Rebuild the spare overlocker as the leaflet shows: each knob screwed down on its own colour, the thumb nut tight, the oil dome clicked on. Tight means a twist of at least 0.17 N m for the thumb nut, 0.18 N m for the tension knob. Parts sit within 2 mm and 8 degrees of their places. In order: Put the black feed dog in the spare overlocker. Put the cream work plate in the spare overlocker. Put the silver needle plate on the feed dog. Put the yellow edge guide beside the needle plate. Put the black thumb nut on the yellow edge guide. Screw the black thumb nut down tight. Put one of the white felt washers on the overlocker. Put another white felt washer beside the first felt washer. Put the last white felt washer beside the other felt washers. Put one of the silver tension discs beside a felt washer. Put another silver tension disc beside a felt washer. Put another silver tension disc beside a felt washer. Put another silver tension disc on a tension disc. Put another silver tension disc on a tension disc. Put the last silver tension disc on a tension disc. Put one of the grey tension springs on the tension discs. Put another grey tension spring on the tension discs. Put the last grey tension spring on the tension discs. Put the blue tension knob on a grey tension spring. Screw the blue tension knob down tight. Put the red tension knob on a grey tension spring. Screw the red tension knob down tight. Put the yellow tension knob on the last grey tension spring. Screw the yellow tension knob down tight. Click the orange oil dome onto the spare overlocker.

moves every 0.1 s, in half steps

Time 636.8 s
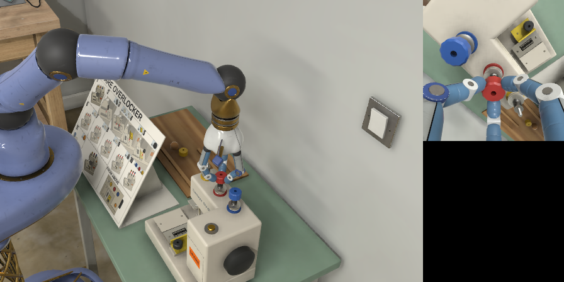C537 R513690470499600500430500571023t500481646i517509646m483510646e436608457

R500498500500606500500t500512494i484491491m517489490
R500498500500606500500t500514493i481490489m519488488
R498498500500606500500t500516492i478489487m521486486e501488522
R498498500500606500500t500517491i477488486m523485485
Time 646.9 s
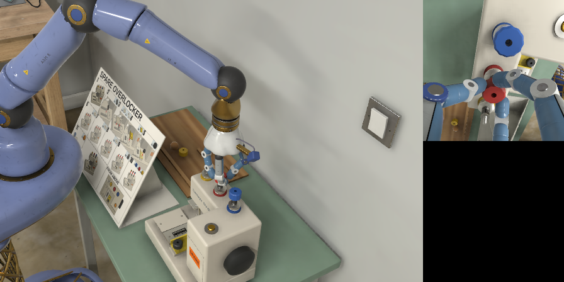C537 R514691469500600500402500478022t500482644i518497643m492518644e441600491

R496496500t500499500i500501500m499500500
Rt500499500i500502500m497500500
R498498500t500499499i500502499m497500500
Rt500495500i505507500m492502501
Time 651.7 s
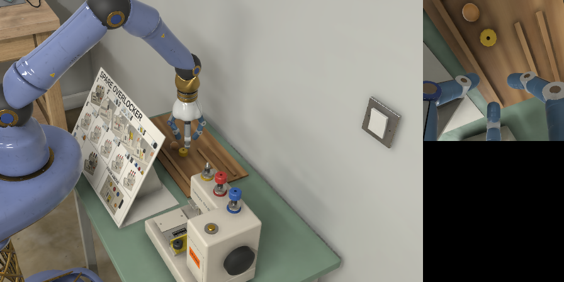C537 R491729555500600501591500458040t500472646i524514646m476514646e447609515

R486536540500462500500
R489536538500462500500
R491534536502462500500
R493536532502462498500
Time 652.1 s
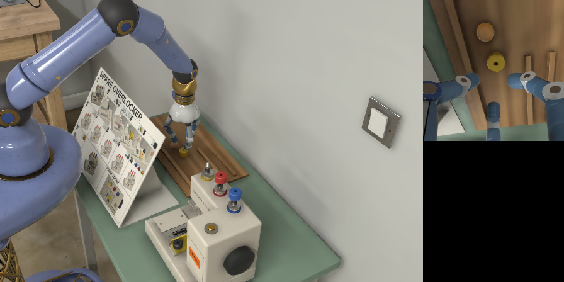C537 R488737564499600501599501487040t500472647i524514646m476514646e451615520

R495538526500464498500
R495538518500470500500
R498534508500480500500
R500520502500490500500
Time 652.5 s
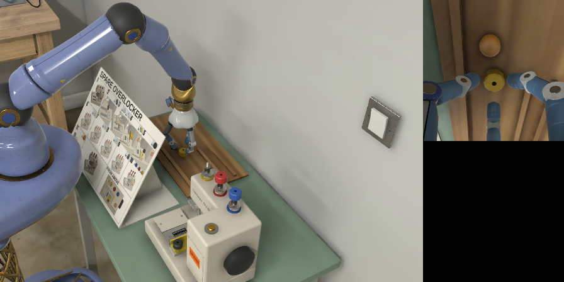C537 R488745567499600500600501506040t500472647i524514646m476514646e454622523

R500506500
hold
hold
R502512500
R502524500
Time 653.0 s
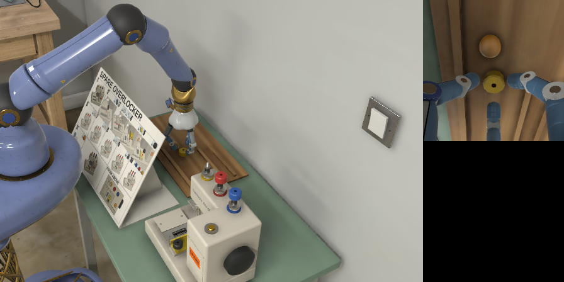C537 R488746567499600501600500507040t500472647i524514646m476514646e455623523

R502522500
R500514502
Re504506496
hold
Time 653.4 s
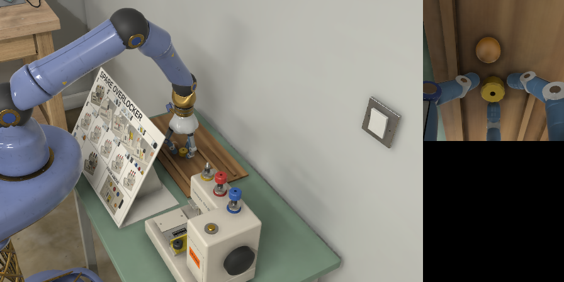C537 R488750567499600501600500507040t500472647i524514646m476514646e456626524

R500500498
Rt500503500i498499500m502499500
Rt500505500i496498500m504497500
Rt500505500
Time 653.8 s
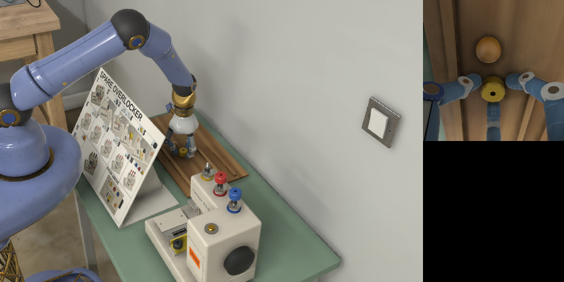C537 R488750567500600501600500507034t500475647i521513646m478513646e456626524

Rt500505500i496497500m504497500
Rt500505500i496497500m504498500
Rt500505500m504498500
Rt500502500i496498500m504498500
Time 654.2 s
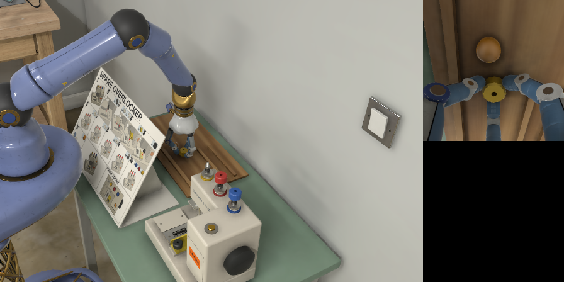C537 R488750567500600501600500507026t500480647i518511647m481511647e456626524

Rt500502499i497498499m503498499
Rt500505497i493496496m507496496
Rt500509496i489494494m511493494
hold
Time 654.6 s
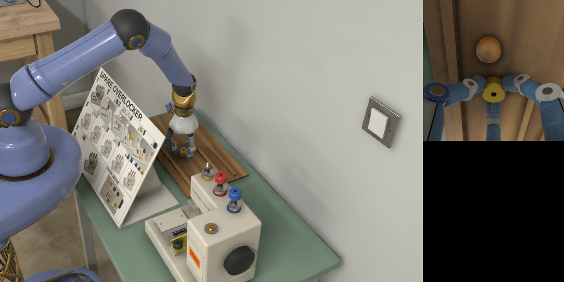C537 R488750567500600501600500507023t500481646i517510646m482510646e456626524

Rm510494495
R500498500
R500492500i491495496
R500484500
R500478500
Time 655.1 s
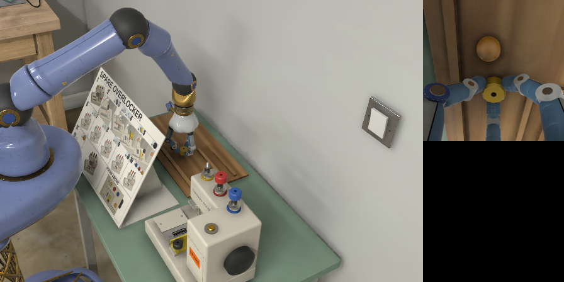C537 R488748567500600501600500507023t500481646i517510646m482510646e456625523

R500474500
R500474500
R498478500
R500486500
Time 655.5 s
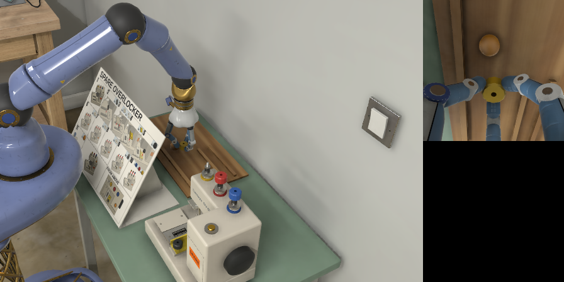C537 R488743567500600501600500507023t500481646i517510646m482510646e454621522

hold
hold
hold
R504490488500488500500
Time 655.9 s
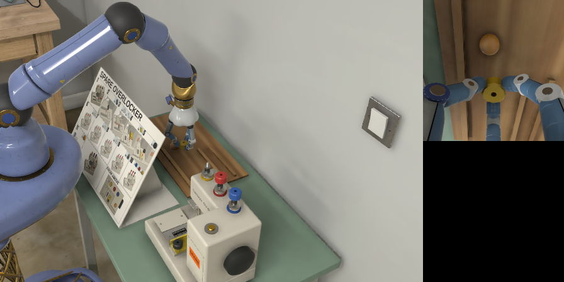C537 R488742567499600501600500508023t500481646i517510646m482510646e454621522

R509478474502476500500
R509472462502468500500
R510468458500466500500
R510468458500464500500
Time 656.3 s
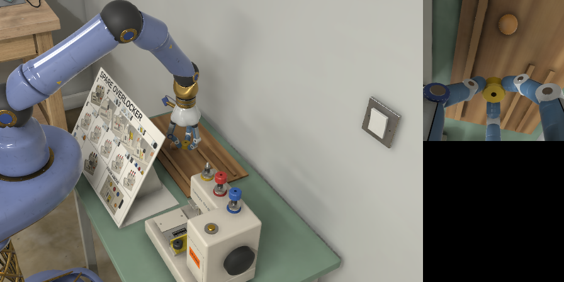C537 R490736559500600501595500532023t500481646i517510646m482510646e454617514

R510468456500464500500
R510470458498464500500
R512468460498464500500
R512468460500464502500
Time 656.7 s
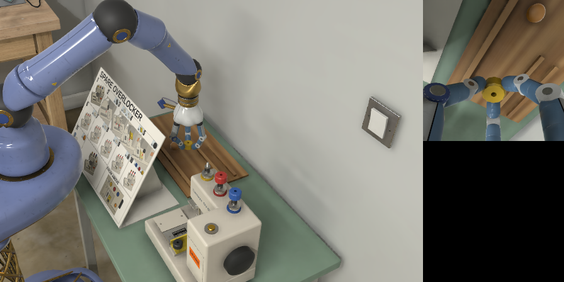C537 R492729549500600501582500557023t500481646i517510646m482510646e452612505

R510470460500464502500e496488452
R508470460500464500500e494488454
R508468460500464500500
R510466460500464500500
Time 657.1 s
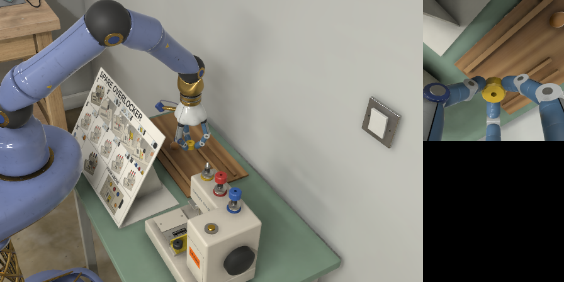C537 R493722540500600501563500578023t500481646i517510646m482510646e450609495

R510466460500464500500
R510468460498464500500
R510468458498466502500
R510468458500466502500
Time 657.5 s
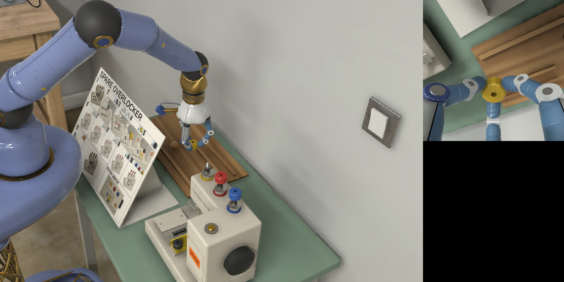C537 R496714531499600500540500592023t500481646i517510646m482510646e447606486

R510468460500464500500
R508468460500464500500
R507468462500464500500e485496463
R508470460500464500500e487498463
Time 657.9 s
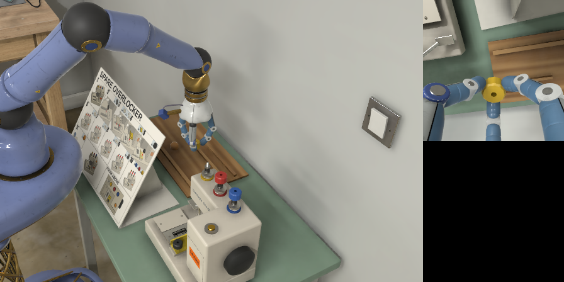C537 R497707522499600500513500599023t500481646i517510646m482510646e443604478

R510472460498464500500e487498467
R509470462498464500500
R509470462500464502500
R512470460500464502500
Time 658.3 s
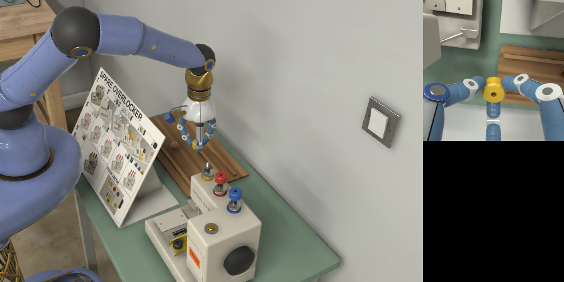C537 R499701514499600500485500599023t500481646i517510646m482510646e440604472

R512470460500464500500
R509468462500464500500
R510468460500464500500
R510470460500464500500
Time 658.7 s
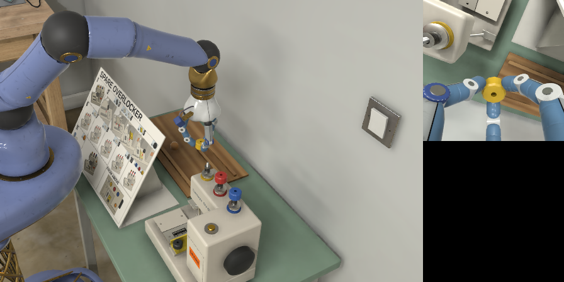C537 R501694505499600500458500591023t500481646i517510646m482510646e437604466

R508470460500466500500
R505472462498466500500
R505474462498464500500
R507476462500464500500e493510472
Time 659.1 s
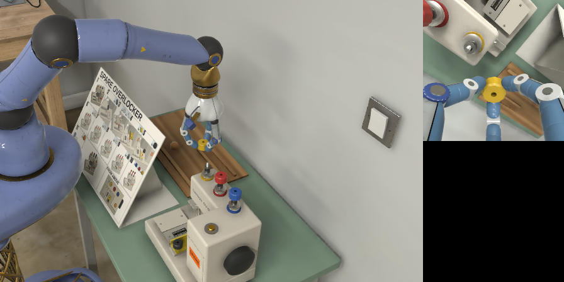C537 R503688496500600499435500576023t500481646i517510646m482510646e434604461

R507480462500464500500m510493495
R507482462500464500500
R507482466498464500500
R505484470498464500500
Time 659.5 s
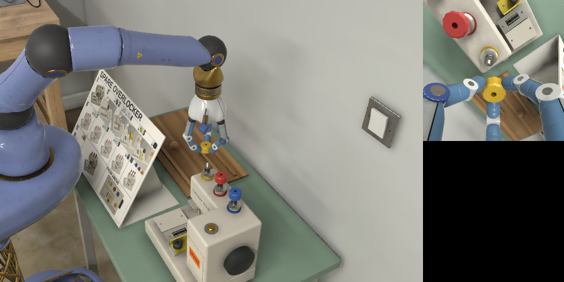C537 R504683488500600499416501555023t500481646i517510646m482510646e432606455

R505490470500464500500
R505498476500464500500
R505506480500466500500
R504516490500474500500
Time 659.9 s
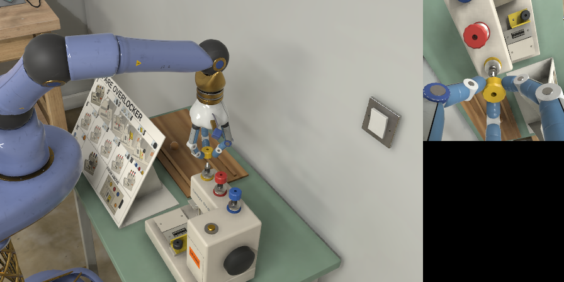C537 R505684483500600500405500531023t500481646i517510646m482510646e432608451

R504520496500484500500
R502514500
hold
hold
hold
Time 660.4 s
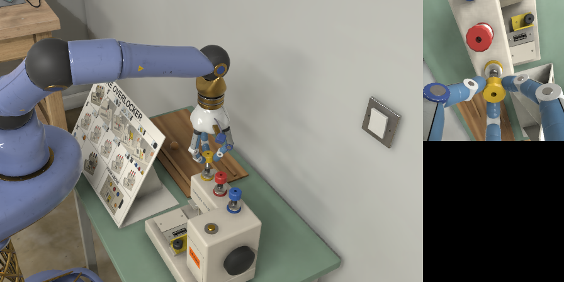C537 R506686483500600499404500527023t500481646i517510646m482510646e433610450

R500502500
R500504500
R500508500
R498512500
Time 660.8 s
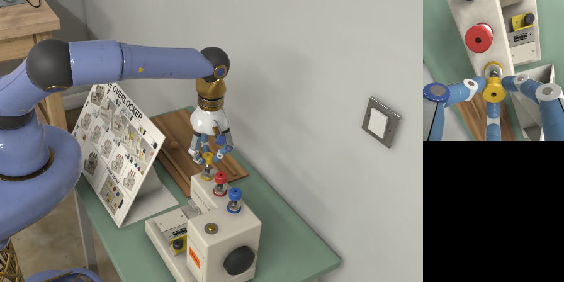C537 R506688483500600499404500527023t500481646i517510646m482510646e433610450

R500512500
R500512500
hold
hold
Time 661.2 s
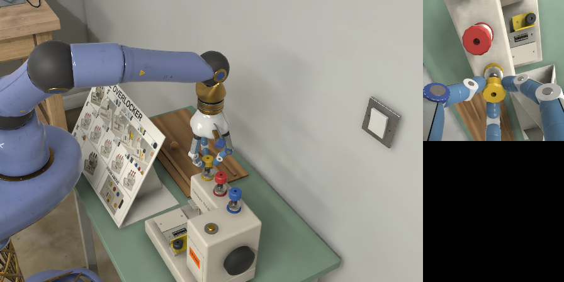C537 R506690483500600499404500527023t500481646i517510646m482510646e433611450

hold
R500500498500544500500e498494506
R498500498500588500500
R498500498500602500500
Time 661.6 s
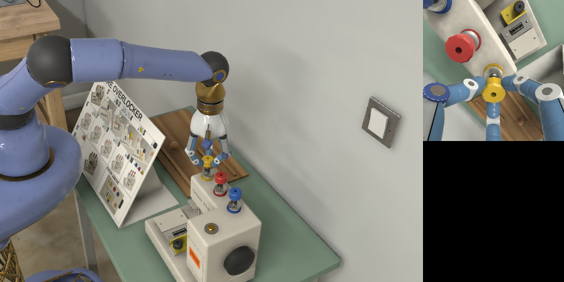C537 R505690483500600500423500564023t500481646i517510646m482510646e433609452

R498500498500606500500
R498500498500606502500e497478528
R498500498500606502500
R498500498500606500500
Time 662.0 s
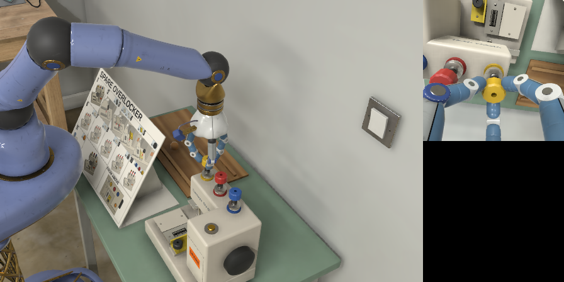C537 R505690483499600500493500600023t500481646i517510646m482510646e432604459

R498500500500606500500
R498500500500606500500e499484528
R500500500500606500500
R500500500500604502500
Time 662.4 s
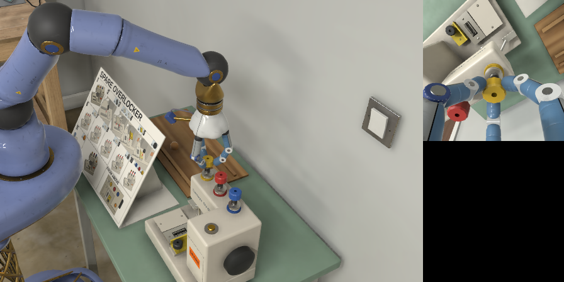C537 R505690484499600500567500574023t500482646i517510646m482511646e431599465

R500500500500606502500
R500500502500606500500e499488526
R498500502500604500500
R498500502500604500500
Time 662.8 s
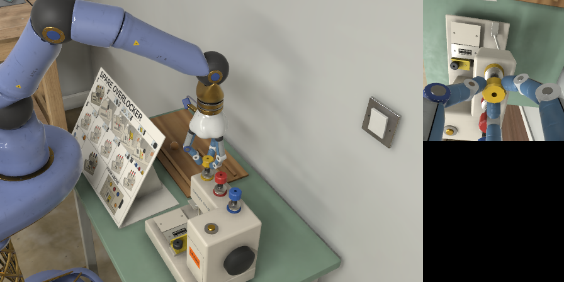C537 R506690484499600501600500502023t500482646i517510646m482511646e431597472

R500500502500606500500
R500500500500604500500e499494520
R500500500500606500500
R500500500500606500500i490496496m510492495
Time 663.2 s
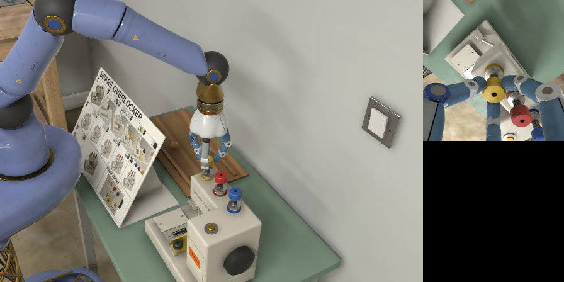C537 R506690484500600501570501429023t500482646i518509646m482510646e432595477

R500498500500604500500
R500498500500604500500
R500500500500606500500e499498518
R500500500500604500500i489497496
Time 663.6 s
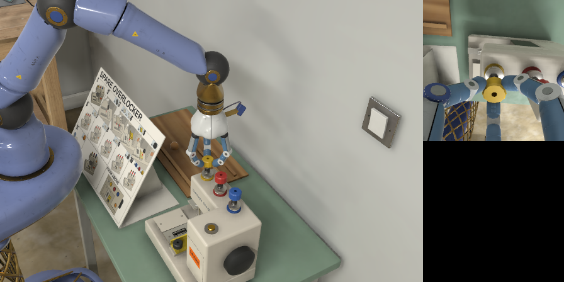C537 R506690484501600501498501400023t500481646i518509646m482510646e432594482

R500498500500604500500
R500498500498606500500
R500498498498598500500e501498514
R500498498500560500500
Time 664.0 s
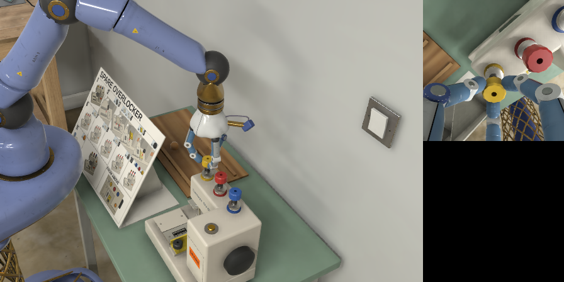C537 R506690483501600500431500427023t500481646i517510646m482510646e432594487

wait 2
R500498500500500500500
hold
Rt500506498i492498497m508495496
R498502498t500502499i497499499m503498499
R498504498500494500500t500499500i501500500m499500500
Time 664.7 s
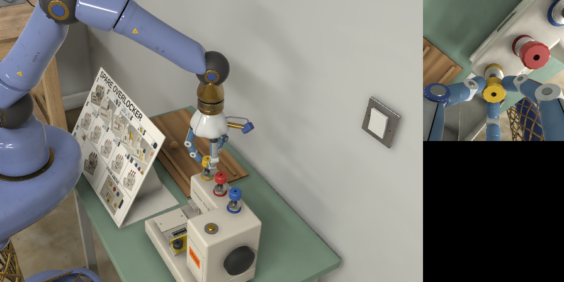C537 R506690483501600500429501430024t500481647i517510646m481510646e432594487

R498504498500456500500t500499500i501501500m499501500
R498502498500416500500t500499500i502501500m498501500
R498502500500400500500t500499500i502502500m498502500
R500500500500396500500t500495499i505503500m495503500
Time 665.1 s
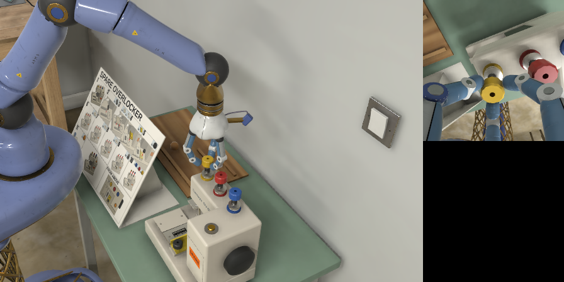C537 R506691483501600500473501404029t500478647i519511646m480511647e432594484

R500500500500394500500t500491499i507504500m495504500e499504476
R500500500500394500500m496503500
R500498500500396500500t500496500
R500498502500396500500
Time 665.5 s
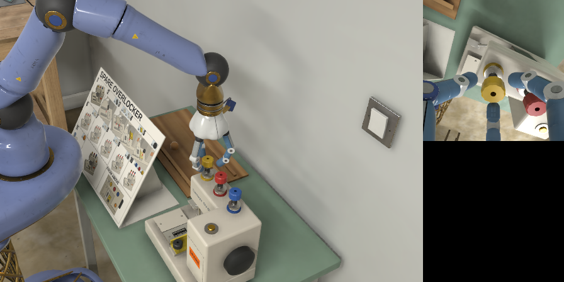C537 R506691484501600501551500414043t500469646i525515646m475514647e432595480

R500500500500396500500e499506472
R500500500500394500500t500501500
R500500500500396500500
R500500502500396500500
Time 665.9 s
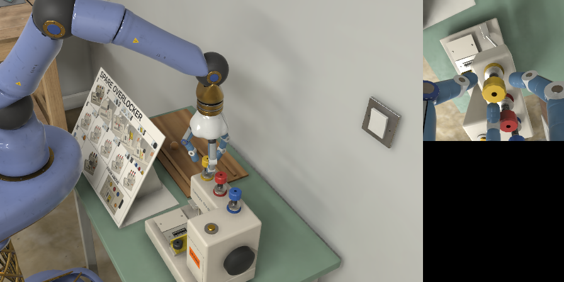C537 R506691484500600501597500476043t500470646i526515646m474515647e431596474

R500498502500394500500e501510470
R500498500500396500500
R500500498500396500500
R500502500500396500500
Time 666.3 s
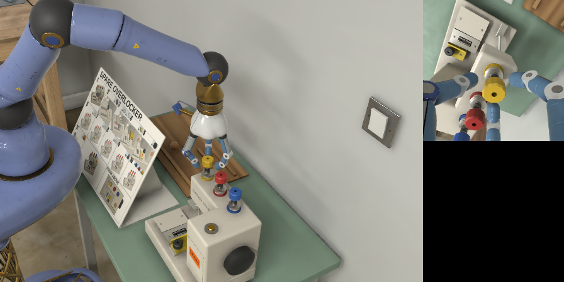C537 R506690484500600501584500554043t500470646i526515646m474515647e431598468

R500500500500396500500e503518468
R500500500500396500500
R500500500500396500500
R500500502500396500500t500502500i498499500m502499500
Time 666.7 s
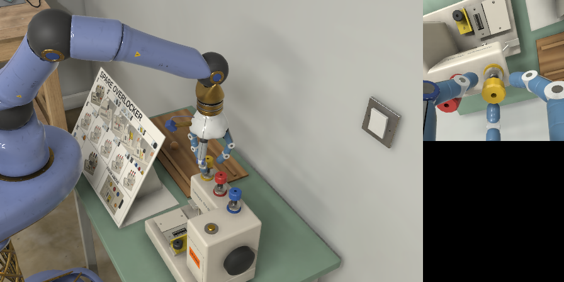C537 R505690484499600500520500598043t500470646i526515646m474515647e432602462

R500500500500396500500i496498499m504498499e505522466
R500500498500394500500t500511496i485492494m515492494
R500500500500396500500t500501500i498499500m502499500
R500500500498396500500t500507498i491494497m509495497
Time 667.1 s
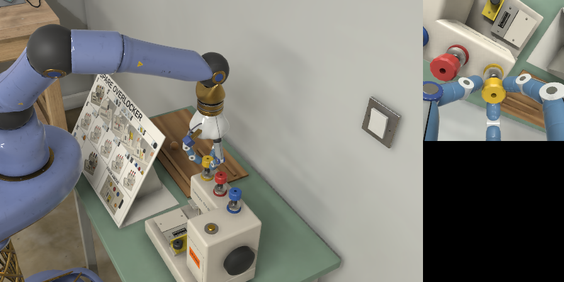C537 R505690483499600500443500582027t500477644i518511644m481510644e433607455

R500500498500396500500t500496502i507503503m494504502e505528468
R500500500500404500500i506503502m495503502
R500500500500440500500i507503502m494505502
Rt500498501i503501501m497502501
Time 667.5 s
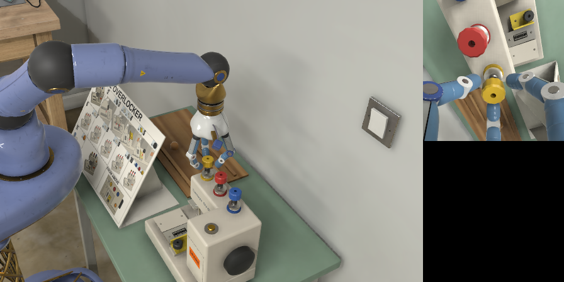C537 R506690483500600499405500531037t500474646i523513646m477513647e434611450

Ri501500500m499500500
Rt500502500i497499500m503498500
R500500500t500505500i495498500m505497500
hold
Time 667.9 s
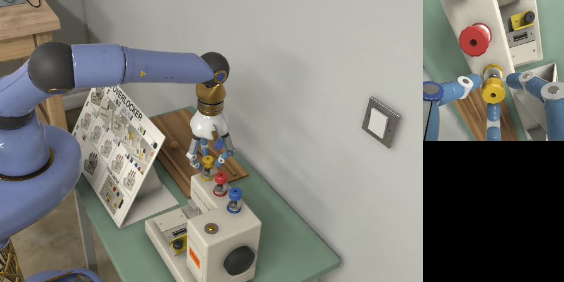C537 R506690483500600499405500530034t500475646i522513647m478512647e434611450

Rt500504500i495497500m505497500
Rt500502499i496498498m504498498
Rt500512495i485491492m516491492
Rt500516493i481489489m520488489
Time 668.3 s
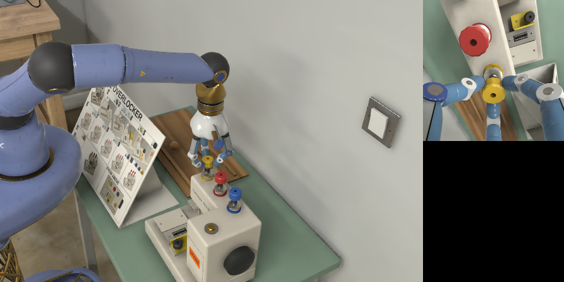C537 R506691483500600499405500530024t500480646i517510645m482510646e434611450

Rt500516493i481489489m520488488
hold
Ri483490490m519488489
Rt500514493
Ri484490491m518489490
hold
R500498500500506500500
R498498500500544500500
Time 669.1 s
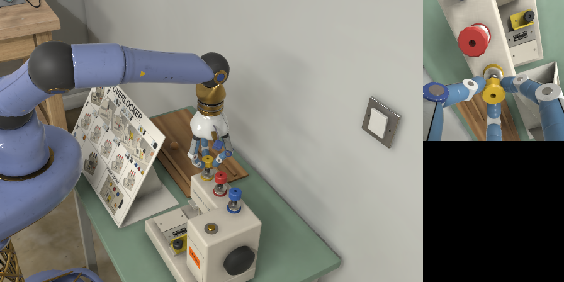C537 R506691483500600499407500536022t500481645i516509645m483510646e434611450

R498500502500586500500t500513494i484491491e495480520
R500498502500606500500t500514493i483491490m518487489
R500498500500608500500t500516492i480490489m520486488
R500498500500608500500t500518491i478489487m522485486
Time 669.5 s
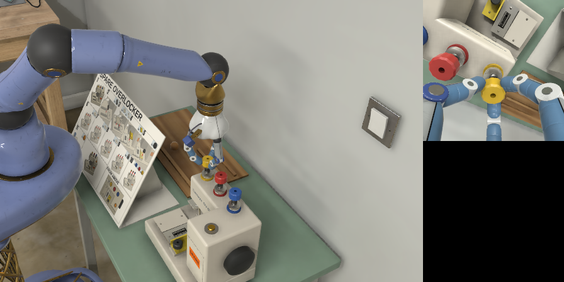C537 R505691484499600500460500592022t500481645i516509645m484510646e433606456

R500498500500608500500t500519490i477488486m523484484e495480528
R500498500500608500500
R500498500500608500500i477489486m522484485
R500498500500608500500
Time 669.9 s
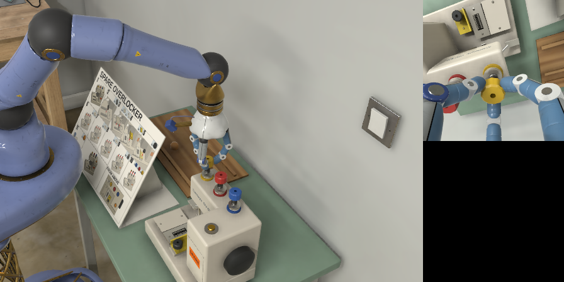C537 R505691484499600500540500591022t500481645i516509645m484510646e432601463

R500498498500608500500e499486528
R500498498500606500500
R500498500500606500500
R500496500500608500500
